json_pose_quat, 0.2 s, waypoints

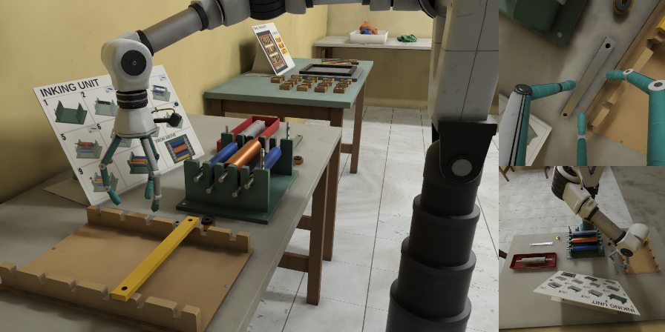R 621 89 53, 0 0 -100, 9 100 0, 68, tips 0 -18 200, 45 26 200, -45 26 200. Camera 179 836 457, 24 -90 -37, -97 -26 0
{"arm": {"position": [0.621, 0.089, 0.053], "rotation": [0.001, -0.045, -0.999, -0.001], "gripper": 0.068, "thumb": [0.000, -0.018, 0.200], "index": [0.045, 0.026, 0.200], "middle": [-0.045, 0.026, 0.200]}}

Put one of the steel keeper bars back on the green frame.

{"arm": {"position": [0.622, 0.090, 0.037], "gripper": 0.069, "index": [0.045, 0.025, 0.200], "middle": [-0.045, 0.025, 0.199]}}
